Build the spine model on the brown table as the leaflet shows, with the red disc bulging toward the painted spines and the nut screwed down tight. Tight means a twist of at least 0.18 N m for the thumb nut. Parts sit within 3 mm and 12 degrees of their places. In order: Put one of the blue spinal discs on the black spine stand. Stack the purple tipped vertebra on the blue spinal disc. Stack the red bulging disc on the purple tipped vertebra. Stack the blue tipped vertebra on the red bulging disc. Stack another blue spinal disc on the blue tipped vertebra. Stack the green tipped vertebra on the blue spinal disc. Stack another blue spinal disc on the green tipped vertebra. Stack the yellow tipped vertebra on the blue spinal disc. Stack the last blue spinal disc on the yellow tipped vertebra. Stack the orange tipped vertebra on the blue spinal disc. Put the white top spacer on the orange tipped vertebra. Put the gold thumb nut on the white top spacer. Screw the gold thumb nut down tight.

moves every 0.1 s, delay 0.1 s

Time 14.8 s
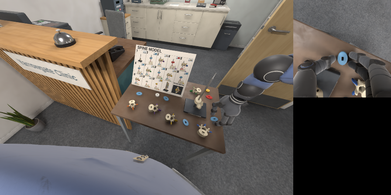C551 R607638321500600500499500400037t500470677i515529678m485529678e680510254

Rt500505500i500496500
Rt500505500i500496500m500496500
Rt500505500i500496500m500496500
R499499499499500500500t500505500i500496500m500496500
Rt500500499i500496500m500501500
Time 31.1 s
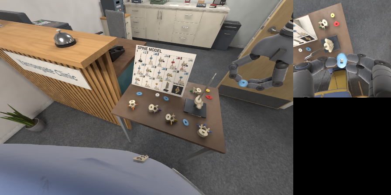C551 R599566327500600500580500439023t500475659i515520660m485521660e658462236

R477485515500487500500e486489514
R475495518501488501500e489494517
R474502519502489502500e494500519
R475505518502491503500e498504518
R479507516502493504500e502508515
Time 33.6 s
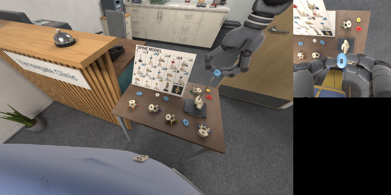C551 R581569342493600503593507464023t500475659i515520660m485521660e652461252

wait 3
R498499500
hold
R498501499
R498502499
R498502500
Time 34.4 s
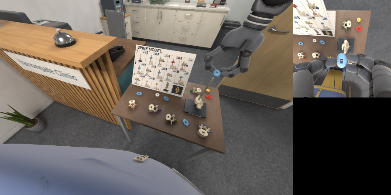C551 R581570342493600503593507464023t500475659i515520660m485521660e652461253

R498503500
R498504499
R499504499
R499504499
R498504500
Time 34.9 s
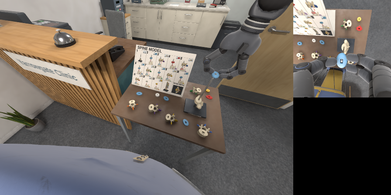C551 R581572342494600503593507464023t500475659i515520660m485521660e653463254

R498504500
R499504500
R499504499
R499503499
R499503499
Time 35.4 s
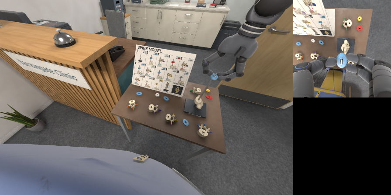C551 R581575342493600503593507464023t500475659i515520660m485521660e653464255

R498503499
R498504499
R498504499
R499503499
R499503499
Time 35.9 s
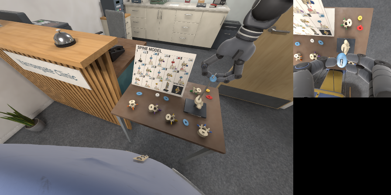C551 R581578342494600503593507464023t500475659i515520660m485521660e654465256

R499504499
R499505499
R498505499
R498505500
R499504500
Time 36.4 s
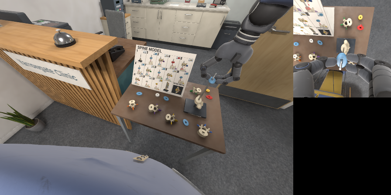C551 R581581342493600503593507464023t500475659i515520660m485521660e655467257

R499502500
hold
hold
hold
R499501500e501500499
R499503500
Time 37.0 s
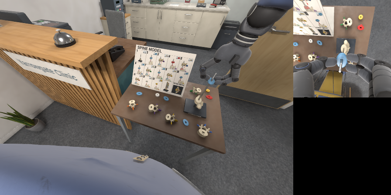C551 R581582342493600503593507464023t500475659i515520660m485521659e655467257

R498504499
R498504499
R498504499
R498504499
R499504499
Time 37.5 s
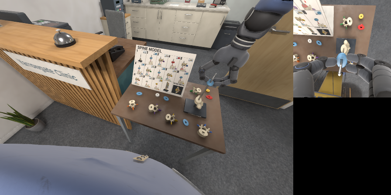C551 R581585342494600503593507464023t500475659i515520660m485521659e655468259

R499504499
R499504499
R498505500
R498505500
R498504500
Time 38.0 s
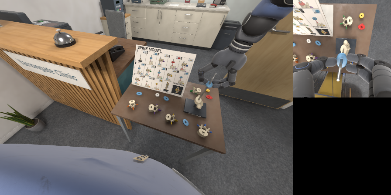C551 R581588342493600503593507464023t500475659i515520660m485521660e656470260

R498503500
R498504499
R498504499
R499505500
R499505500
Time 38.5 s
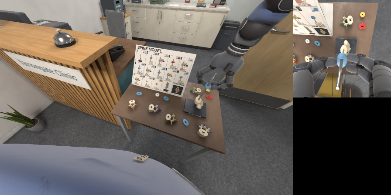C551 R581591342494600503593507464023t500475659i515520660m485521660e656471261

R499505499
R499504499
R499504499
R498502499
hold
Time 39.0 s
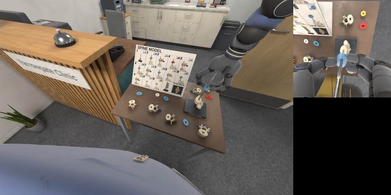C551 R581594342493600503593507464023t500475659i515520660m485521660e657473262

hold
R499499499i500498500m500497499
Rt500501500i500499500m500499500e501500498
Rt500499500i500501500m500501500
Rt500498500i500502500m500502500
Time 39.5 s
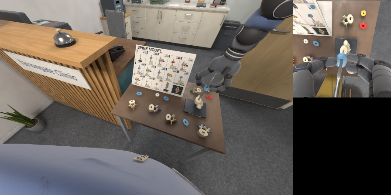C551 R581594342493600503593507464023t500475659i515520660m485521660e656472262

Rt500496500i500504500m500504500
Rt500493500i500509500m500509500
hold
Ri500506500
hold
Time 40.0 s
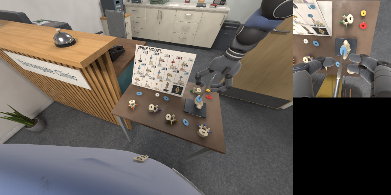C551 R581594342493600503593507464039t500468659i515529660m485530660e657472262

hold
hold
Rt500501500
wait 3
Rt500496504i500504504m500504504
Rt500482514i500519514m500519514
Rt500460519i500541519m500541519
Rt500449513i500551513m500551513
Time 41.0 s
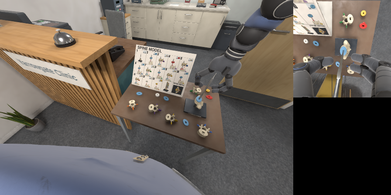C551 R581594342493600503593507464080t500449674i515551675m485551674e657472262

Rt500465505i500534505m500534505
Rt500479498i500515499
Ri500507499m500507499
Ri500505498
Rt500500499i500502499m500502499
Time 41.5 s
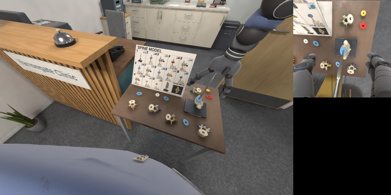C551 R581594342493600503593507464152t500409677i515589679m485589679e657472262

R499495500t500502500i500499500m500498500
R499490499t500500499m500500499
R499483498500500499500t500501500m500501500
R498477497499500498500t500504501i500497501m500498501
R497470496499501498500t500505500i500496500m500495500e491483491
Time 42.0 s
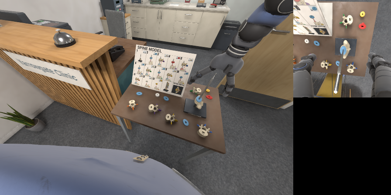C551 R581589341494600503593506464152t500410677i515588679m485589678e655469260

R495464495499502498500t500506500i500495500m500494500e489480488
R491463492498505498500t500506500e488481490
R486466490496508499500t500502500e487483494
R481471489496512499500t500501499i500498499m500497499
R478477487495514500500t500508499i500490499m500494499
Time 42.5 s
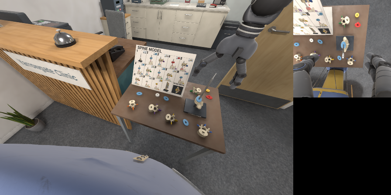C551 R577571337497600500589503455142t500418677i515583679m485582678e648458255

R476483486495515501500t500509500i500490500m500489500
R476488488495516502500t500500501i500501500m500499500
R476494490496516502500t500495500i500500499m500499500
R477500492496515503500t500503500i500494500m500493500
R476505495496515504500t500510499i500489500m500488500e504510510
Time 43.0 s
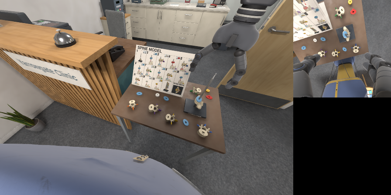C551 R565564331494600494572500430132t500421677i515576678m485575678e646458258

R475507497497516504500t500512499i500488500m500488500
R474510499497516504500t500509499i500490500m500495500
R473512500497515505500i500494500m500495500
R473515502498515505500t500505500i500495500m500495500
R472517503498515505500t500506500i500495500m500493500
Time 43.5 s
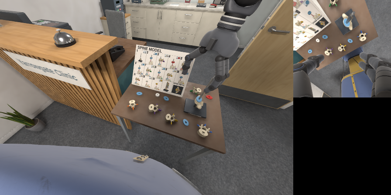C551 R550571331484598491546500411102t500436676i515560678m485561678e648465267

R471519504498516505500t500508500i500495500e505520520
R471520505499516505500t500509500i500495500m500495500
R470521506499515505500t500508500i500495500m500495500
R470523506500514505500t500507500i500495500m500495500
R471526506500514505500t500504500i500495500m500495500
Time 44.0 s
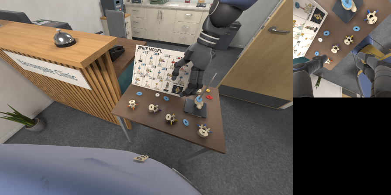C551 R534583334474596495518499402082t500448676i515553678m485553678e648476280

R473526505500514505500t500504500i500495500m500495500e504526521
R476527505500513505500t500504500i500495500m500495500e503525519
R477529505501513505500t500504500i500495500m500495500e503527519
R478530504501512505500t500501500i500499500m500499500e503528519
R480531504501510505500t500504500i500497500m500497500e503529519
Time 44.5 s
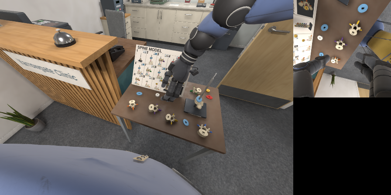C551 R522596337466594501495499400071t500453676i515547678m485547678e647488293

R482533503501509504500t500500501i500499500m500499500e502530520
R484535502502508504500t500503500i500497500m500497500e501532519
R485535502502508504500t500501500i500499500m500499500e501532517
R486535503502507503500t500504499i500497500m500498500e501531517
R489532503501505502500t500501500i500499500m500499500e499530516
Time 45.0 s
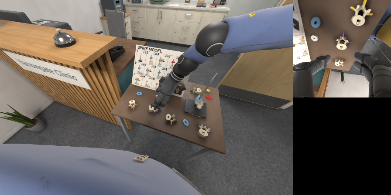C551 R513615339460591508479499402066t500456677i515545678m485545678e646504304

R492528503501504502500t500499500i500498500m500498500e502526511
R494520502501503502500i500499500
R496514501501502501500t500499500
R497508501
R498504500
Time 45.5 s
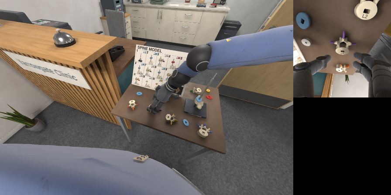C551 R510628340458590512473500404064t500456676i515543678m485543678e645513309

hold
hold
R499502500i500499500m500499500
R499505500
R499508500t500504500i500497500m500497500
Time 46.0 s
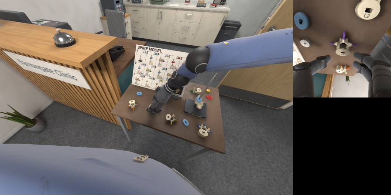C551 R510629340458590512473500404064t500456676i515543678m485543678e645515309

R499511500t500502500i500498500m500498500
R499513499t500503500i500497500m500497500
R499513499500501500500t500499500i500499500m500499500
R500510499
R499506500t500499500i500501500m500501500
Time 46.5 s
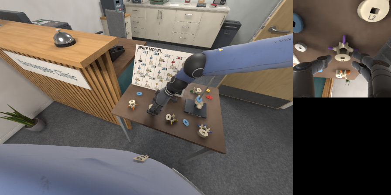C551 R510635340458590512472500404059t500458676i515540678m485540678e645520311

R499503500
hold
R499500499
hold
Rt500504500i500496500m500496500
Rt500505500i500495500m500495500
Rt500505500m500495500
